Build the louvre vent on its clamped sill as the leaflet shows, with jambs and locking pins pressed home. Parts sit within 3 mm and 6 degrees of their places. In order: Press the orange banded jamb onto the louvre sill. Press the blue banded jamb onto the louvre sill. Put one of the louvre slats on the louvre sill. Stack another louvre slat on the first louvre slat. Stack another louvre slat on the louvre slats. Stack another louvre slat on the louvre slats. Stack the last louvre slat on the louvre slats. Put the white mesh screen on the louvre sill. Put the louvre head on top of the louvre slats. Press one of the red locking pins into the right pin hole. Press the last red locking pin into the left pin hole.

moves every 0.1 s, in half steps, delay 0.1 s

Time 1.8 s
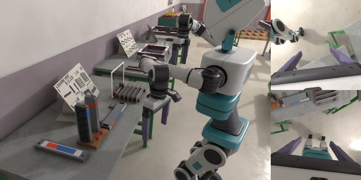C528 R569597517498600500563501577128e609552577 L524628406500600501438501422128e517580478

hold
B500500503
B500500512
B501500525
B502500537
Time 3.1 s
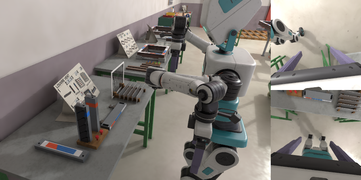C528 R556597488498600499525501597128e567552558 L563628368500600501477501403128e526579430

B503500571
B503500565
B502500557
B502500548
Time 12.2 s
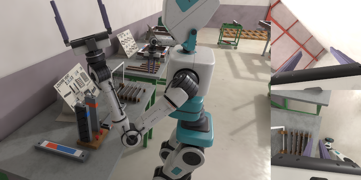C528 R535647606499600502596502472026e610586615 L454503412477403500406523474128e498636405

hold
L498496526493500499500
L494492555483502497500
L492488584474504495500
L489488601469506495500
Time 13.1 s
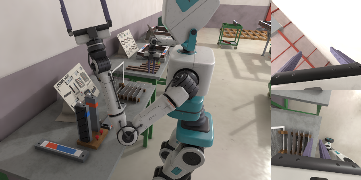C528 R535647606499600502596502472026e610586615 L451500443473410533406518472128e493626398

L492522601462502496500
L495528595462502496500e495448456
L493532591462502496500
L495538586462500496500
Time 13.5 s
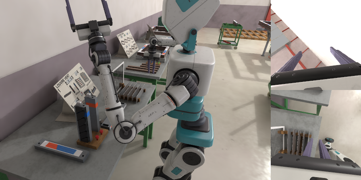C528 R535647606499600502596502472026e610586615 L450505464471423558406512469128e491615389

L493546579462500496500e501438456
L494550575462500496500e503436459
L494554567463498498500
L496558562462498499462
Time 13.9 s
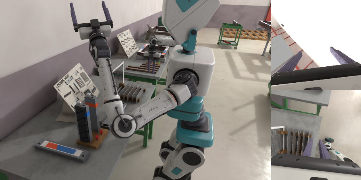C528 R535647606499600502596502472026e610585615 L448514481469443576406505466128e491603383

R500502500 L493566560460500498500
L493566554463500498500
L494570547463500498500
L494572538462500499500
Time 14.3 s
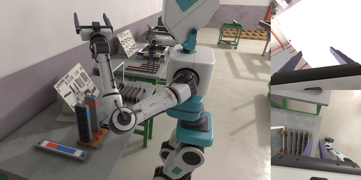C528 R535647606499600502596502472026e610585615 L447526492468463588406497465116e490599383

L495574531462500499500
L496576527462500496500
L498576523462500496500
L499576516463502498500
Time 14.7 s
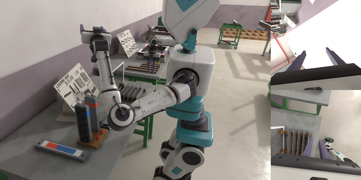C528 R535647606499600502596502472026e610585615 L445542499468490594406489467090e489596384

L497578509463502498500
L499578501463504498500e496480501
L501578499463504498500
L504578496463504498500
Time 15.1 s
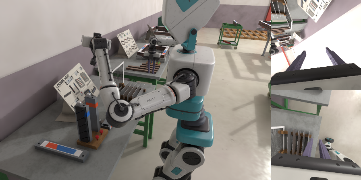C528 R535647606499600502596502472026e610587615 L445561501470520593405481474090e487592385

L510576493463506498500
L512576487462506496500
L514572483462506496500
L515570478463508498500
